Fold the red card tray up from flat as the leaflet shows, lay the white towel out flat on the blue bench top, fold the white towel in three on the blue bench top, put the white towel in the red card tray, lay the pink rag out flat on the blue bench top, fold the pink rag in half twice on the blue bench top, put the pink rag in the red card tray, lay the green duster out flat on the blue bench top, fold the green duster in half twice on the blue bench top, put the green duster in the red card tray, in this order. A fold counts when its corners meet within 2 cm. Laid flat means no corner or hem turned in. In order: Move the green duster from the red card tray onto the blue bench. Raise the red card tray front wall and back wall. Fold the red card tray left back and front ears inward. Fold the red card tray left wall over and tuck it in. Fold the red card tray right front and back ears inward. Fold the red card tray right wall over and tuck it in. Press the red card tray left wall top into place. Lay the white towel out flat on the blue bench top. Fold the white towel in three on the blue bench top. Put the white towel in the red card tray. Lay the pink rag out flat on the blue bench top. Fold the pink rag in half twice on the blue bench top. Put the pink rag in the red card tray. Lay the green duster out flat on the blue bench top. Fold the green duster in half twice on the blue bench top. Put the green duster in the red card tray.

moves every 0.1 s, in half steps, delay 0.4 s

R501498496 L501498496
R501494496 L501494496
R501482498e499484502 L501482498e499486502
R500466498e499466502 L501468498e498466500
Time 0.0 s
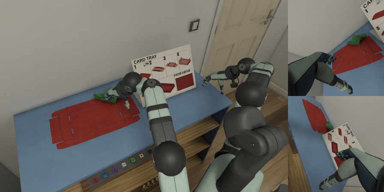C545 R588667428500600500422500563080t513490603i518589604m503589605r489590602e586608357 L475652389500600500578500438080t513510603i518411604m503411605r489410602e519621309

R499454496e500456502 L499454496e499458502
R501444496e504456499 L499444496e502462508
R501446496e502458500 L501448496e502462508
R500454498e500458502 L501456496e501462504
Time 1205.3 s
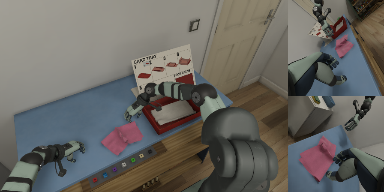C545 R487706408493599512413500450034t513516604i517563605m503563605r489564602e557627373 L428703352505600508447509416037t513486604i518436605m503436605r489436602e420634263

hold
hold
R500506498498510507500t500501500i500499500m500499500r500499500 L525506518498502500500t500498500i500501500m500501500r500501500
R497512497495520514500i500498500m500498500r500498500 L546510536499504502500t500494500i500503500m500502500r500502500
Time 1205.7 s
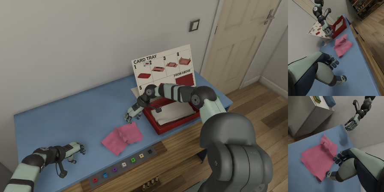C545 R487707407493599512413500450034t513516604i517563605m503563605r489564602e557628373 L428704352505600508447509416037t513486604i518436605m503436605r489436602e420635263

R497514497494522516500t500504500m500499500 L552512543497504503500t500498500i500501500r500501500
R496512493493522514500t501511498i500494499m500497499r500498500 L550512541497504503500t500498500i500501500r500503500
R494512493493522514500t500502500i500498500m500498500r500498500 L550510541499504502500t500494499i500504500m500503500
R492512494494524516500t500506499i500495499m500497500r500498500 L550508541499504502500t500498500i500503500m500503500
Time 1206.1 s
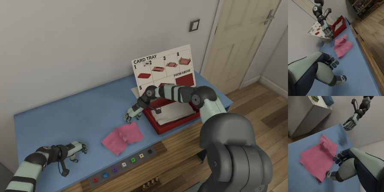C545 R486708407489599511410495457033t513516604i517562605m503562605r490563602e559628373 L432706356504600507446508417035t513484605i518437605m503437605r489436602e420634267

R494514493494524516500t499497501i500500501m500500501 L550512543497504503500t500498500i500501500m500501500r500502500
R494516493493522514500t500501500i500499500m500499500r500499500 L552516543497504503500t500494499i500504499m500503499
R494518493495522514500t500497501i500502501 L550520541499504502500t500501500i500501500m500501500
R494516491497522513500i500501500 L547522538
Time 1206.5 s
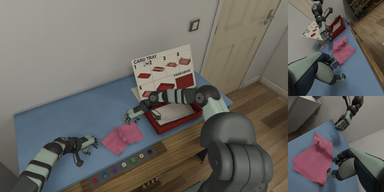C545 R484711406480598509405483473024t513522604i517558605m503560605r490560602e562629375 L442708365503600504443505418026t513479604i518440605m503440605r489439602e423633279

R491516490497522511500 L542520537498502500500
R491520490497520511500 L540518535499504502500
R494522493500512506500 L537518534499502502500
R497520495500504502500 L533520531499502502500e521522544
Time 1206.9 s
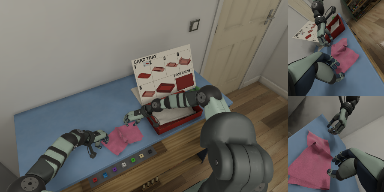C545 R482715405471595509404472491025t513521605i517558606m503559605r490560602e564631376 L453713375501600502441502420024t513479604i518442605m503441605r489440602e428634292

R499520496 L524522521
R501518496 L515524511
R501510498 L505522505
L502522500
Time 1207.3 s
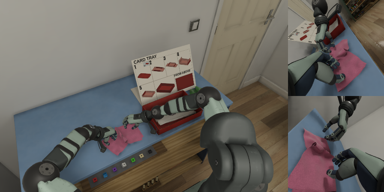C545 R481720404467594511406467500026t513520605i517559605m503559605r490560602e563634377 L461717383500600500439500421026t513480604i518441605m503441605r489440602e433637302

hold
L500502498
hold
L501500498
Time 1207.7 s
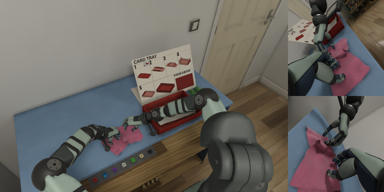C545 R480722404467594511406467500026t513520605i517559605m503559605r490560602e562636378 L463723384500600500439500421026t513480604i518441605m503441605r489440602e434640305

hold
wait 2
R500500498
hold
hold
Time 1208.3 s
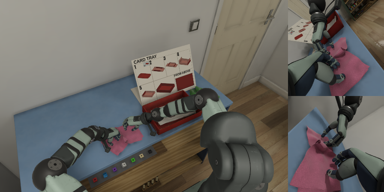C545 R481722404467594511406467500026t513520605i517559605m503559605r490560602e562636378 L462723384500600500439500421026t513480604i518441605m503441605r489440602e434641305

hold
R500502498 L501504498
R500506498 L501508498
R500508498 L500510498
R501508498 L501510498
R501508498 L503510497
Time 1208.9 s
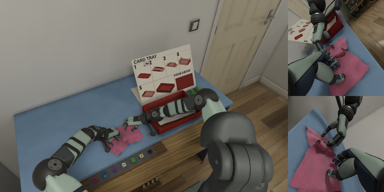C545 R480723404467594511406467500026t513520605i517559605m503559605r490560602e562636378 L462724384500600500439500421026t513480604i518441605m503441605r489440602e434641305

R502506500 L503508497
R503504503 L503504495500494500500
R502504510500498500500 L502504493500490500500
R501504514 L504504493498488500500
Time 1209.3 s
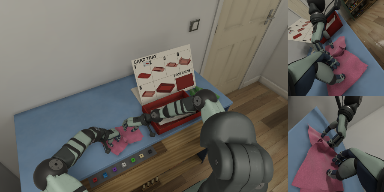C545 R480725404467594511406467500026t513520605i517559605m503559605r490560602e562638378 L463726384500600500439500421026t513480604i518441605m503441605r489440602e434642306

R501502514502498500500t499498500 L504504493498486500500
R503502514502496500500t499497500 L506502492500486500500t501500501
R503504514 L506502492500486500500
R501504514502498501500t498496500 L508502492500488500500i500499500
